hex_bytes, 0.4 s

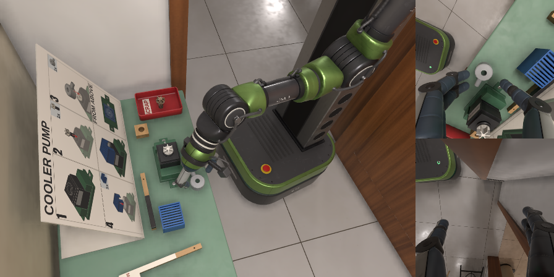R -123 910 960, 0 100 0, -89 0 -46, 126, tips 0 -75 146, 12 74 147, -12 74 147. L 30 787 358, 0 100 0, -68 0 -73, 53, tips 0 36 145, 12 -34 146, -12 -34 146. Camera 1624, 7 86 51, 100 -8 0

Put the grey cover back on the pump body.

8008008008008008000008008008008008008008008008008157F896C80080080093C800800800800800800800800800
